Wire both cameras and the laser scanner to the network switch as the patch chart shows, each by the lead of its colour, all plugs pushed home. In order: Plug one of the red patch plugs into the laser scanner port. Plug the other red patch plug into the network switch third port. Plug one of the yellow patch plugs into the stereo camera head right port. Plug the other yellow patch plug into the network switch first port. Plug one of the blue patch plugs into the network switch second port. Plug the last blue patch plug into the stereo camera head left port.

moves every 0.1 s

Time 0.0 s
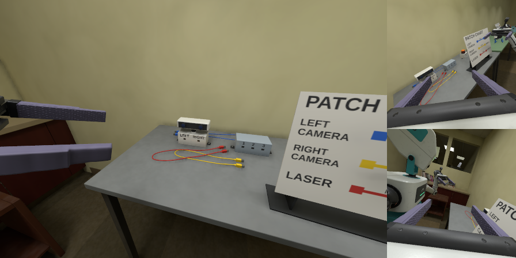C526 R582527277403507525524488596128e631583219 L465527302578529555555510417128e385578268 E508525

hold
R500498500 L500498500
R500494500e500494500 L500494500e500494500
R500488500e500488500 L500488500e501488500
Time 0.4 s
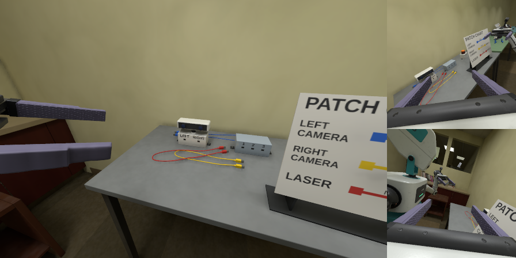C526 R582527277403507525524488596128e631584219 L465527302578529555555510417128e385578268 E508525

R500483500e500482500 L500483500e500483500
R500478500e501479500 L500478500e498477500
R500475500e502476501 L500475500e497473500
R500477500e501478500 L500477500e499477500
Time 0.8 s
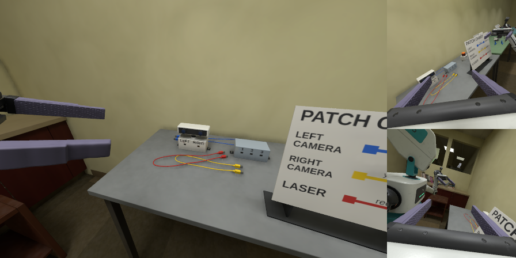C526 R582526277403507525524488596128e632583219 L465525302578529555555510417128e384577268 E508525

R500479500e500479500 L500478500e500479500
R500479500e500480500 L500479500e500480500
R500481500e499481500 L500481500e501482500
R500480500e500480500 L500480500e500480500
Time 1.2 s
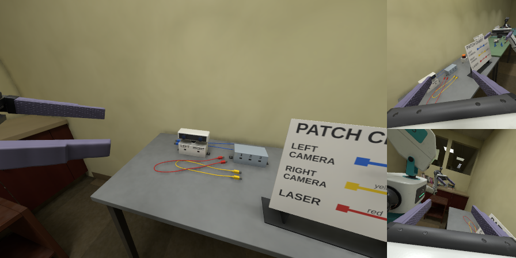C526 R582526277403507525524488596128e632583219 L464525302578529555555510417128e384577268 E508525

R500480500e500481500 L500480500e500480500
R500480500e500481500 L500480500e500481500
R500481500e500481500 L500480500e501481500
R500481500e500481500 L500481500e501481500
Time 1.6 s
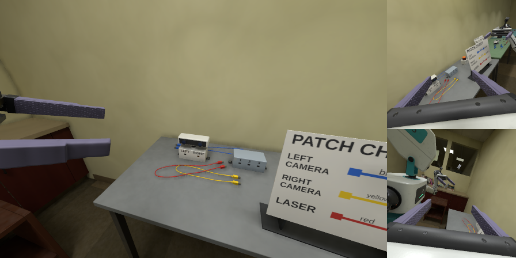C526 R582526277403507525524488596128e632583219 L464525302578529555555510417128e384576268 E508525

R500482500e499482500 L500482500e501482500
R500480500e500480500 L500480500e500481500
R500480500e500480500 L500480500e500480500
R500480500e500480500 L500481500e500481500
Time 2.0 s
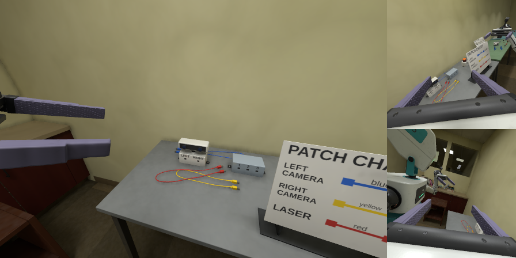C526 R582526277403507525524488596128e632583219 L464525302578529555555510417128e384577268 E508525

R500483500e499483499 L500483500e502484500
R500488500e497487499 L500488500e504490500
R500495500e498494499 L500495500e503496499
L500499500
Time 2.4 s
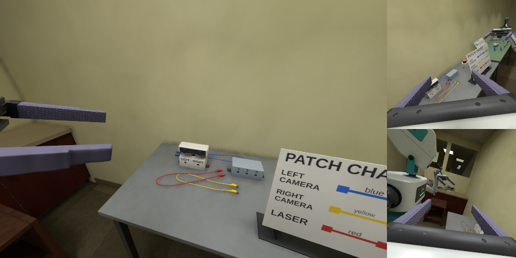C526 R582528277403507525524488596128e631583219 L464527302578529555555510417128e386578268 E508525

hold
hold
hold
hold
B500500497
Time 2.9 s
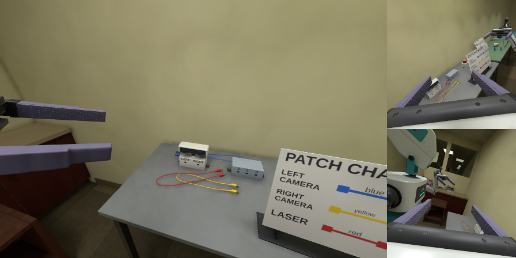C526 R582527277403507525524488596128e631583219 L464527302578529555555510417128e385578268 E508525

B500500491
B500500483
B500500475
L501500500 B500500468
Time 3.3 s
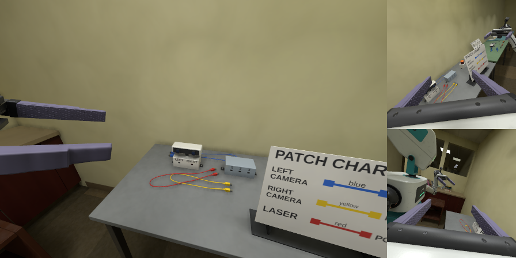C526 R582527277403507525524488596128e631583221 L464527302578529555555510417128e385578266 E508525

B500500460
R501500499 B500500453
B500500447
B500500441
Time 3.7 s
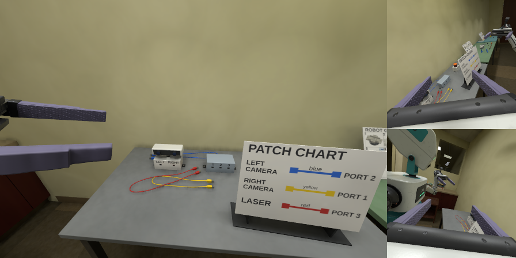C526 R582527277403507525524488596128e631583222 L465527302578529555555510417128e384578265 E508525

B500500436
L501499500 B500500431
B500500427
B500500424
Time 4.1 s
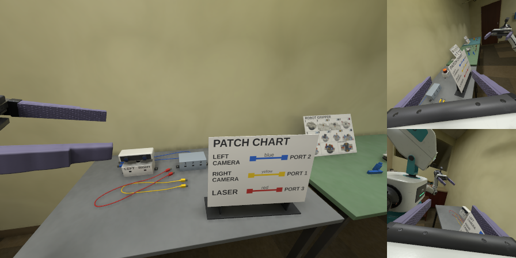C526 R582527277404507525524488596128e631583223 L465527302578529555555510417128e383577264 E508525

L500500500 B500500422
B500500420
B500500419
B500500419
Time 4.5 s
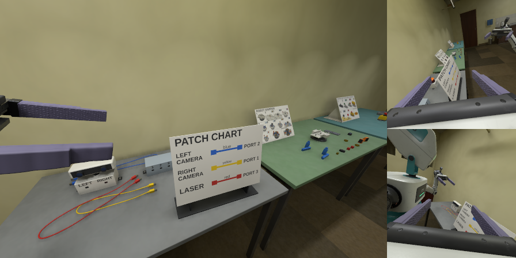C526 R582527277404507525524488596128e631583223 L465527302578529555555510417128e383577264 E508525

L500500500 B500500420
B500500421
B500500423
B500500427
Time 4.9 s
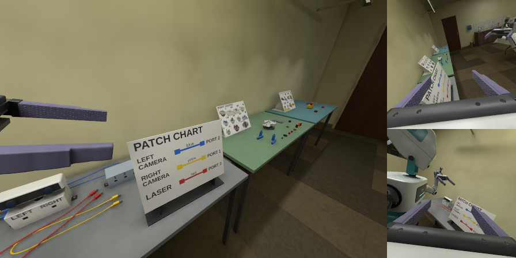C526 R582527277404507525524488596128e631583222 L465527302578529555555510417128e383577264 E508525

B500500431
B500500435
B500500440
B500500446
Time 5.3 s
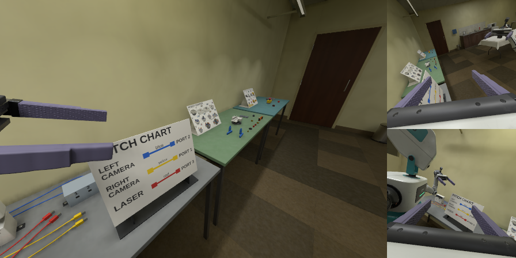C526 R582527277404507525524488596128e631583222 L465527302578529555555510417128e384577265 E508525

L499500500 B500500452
B500500459
B500500467
B500500474
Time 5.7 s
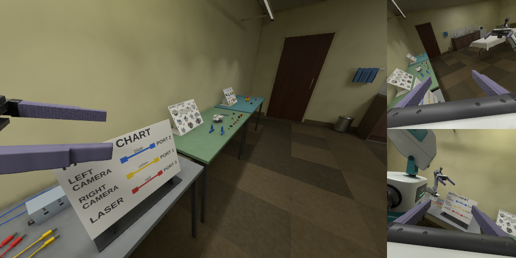C526 R582527277404507525524488596128e631583220 L465527302578529555555510417128e385577267 E508525

R499500500 B500500482
L499500499 B500500490
R499500501 B502500498
B509500508
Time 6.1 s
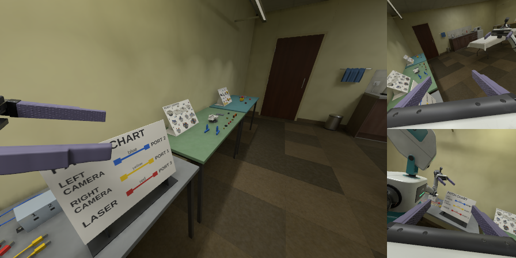C526 R582527277404507525524488596128e631583219 L465527302578529555555510417128e385578268 E508525

B520500519
B533501530
L499501503 B544502539
R499500503 B552502547
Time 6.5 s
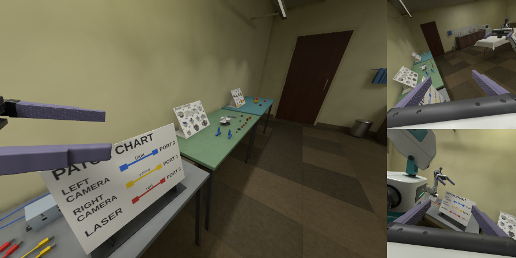C526 R582527277404507525524488596128e631583214 L464527302578529556555510417128e386578267 E508525

B558502552
B562503556
B563504558
B562504557
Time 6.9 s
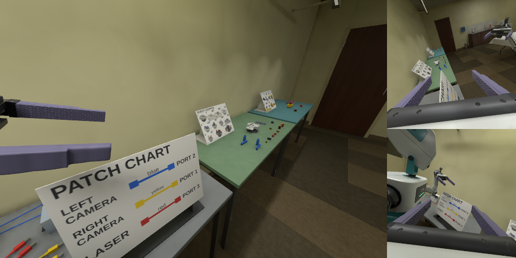C526 R582527278403507525524488596128e631583212 L464527302578529555555510417128e386578267 E508525

B559503554
B553502549
B545502542
B536502533
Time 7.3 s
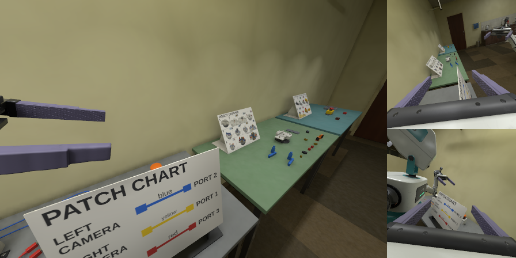C526 R582527278403507525524488596128e631583215 L464527302578529555555510417128e386578267 E508525

B525501523
B513500512
R501500497 L501499498 B503500506
B501500510
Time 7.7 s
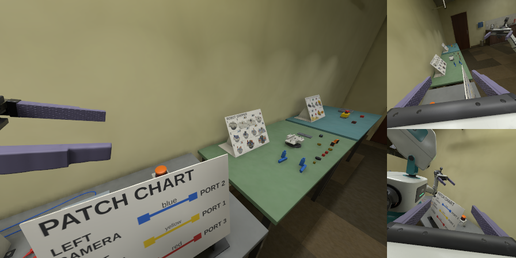C526 R582527277403507525524488596128e631583219 L464527302578529555555510417128e385578268 E508525

B503500522
B506500534
R499500502 B509500545
L499500499 B511500554
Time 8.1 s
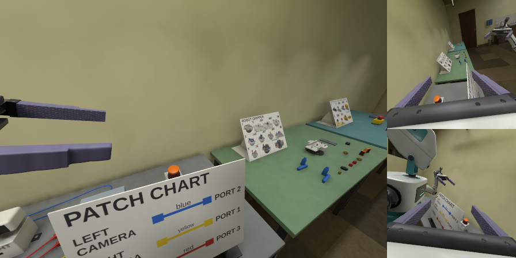C526 R582527278403507525524488596128e631583216 L464527302578529555555510417128e386578270 E508525

B512500561
B513501567
B513501572
R499500501 B513501576
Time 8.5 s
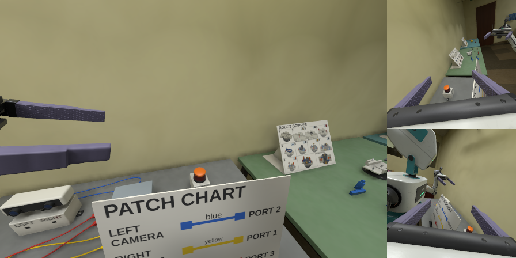C526 R582527278403507525524488596128e631583214 L464527302578529555555510417128e387578270 E508525

B514501576
R500500500500500500500 B514501575
B513501572
B512501567
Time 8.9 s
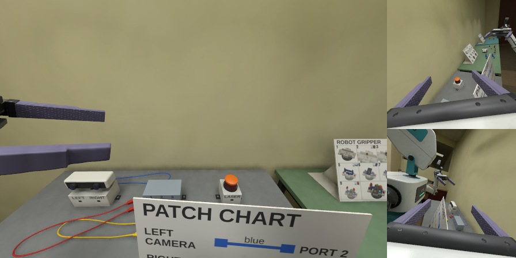C526 R582527278403507525524488596128e632583215 L464527302578529555555510417128e387578270 E508525

B511501561
B510500553
B508500544
R501500499 B506500533
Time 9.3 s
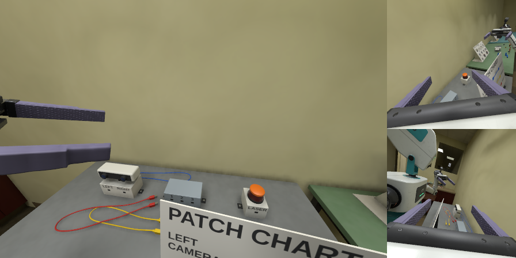C526 R582527278403507525524488596128e631583217 L464527302578529555555510417128e386578269 E508525

B504500522
L501500500 B502500510
R501500499
hold
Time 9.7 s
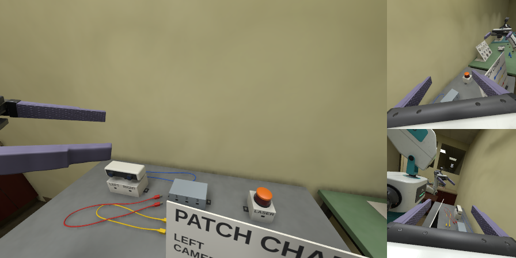C526 R582527277403507525524488596128e631583219 L464527302578529555555510417128e385578268 E508525

hold
hold
hold
E493512
E480537
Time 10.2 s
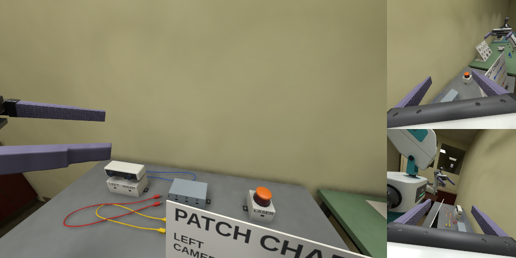C527 R581527278403507524523488596128e631583220 L464527302578529556556510417128e385577267 E507526

E465564
E458577
E463567
hold
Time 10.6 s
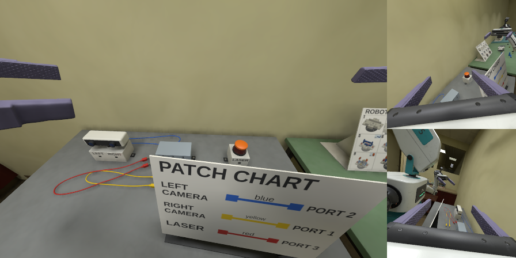C543 R572520291401507509508488599128e631576242 L453520297568529567568510427128e380571250 E498542

hold
hold
hold
hold
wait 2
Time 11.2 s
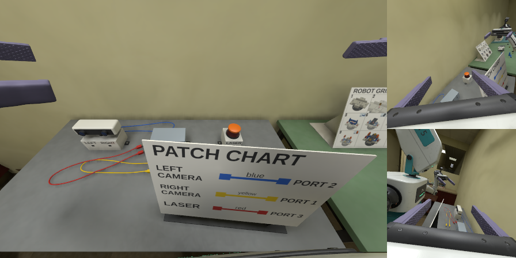C547 R570519294400507505504488599128e630575247 L450518295566529570570510430128e379569246 E496546

R491491506496500502460 L491503508500502504460
R480482513492499504460 L480507518500505508460
R470475519489499506460 L471512526499507511460
R465470523486500508500 L467515531499508514500
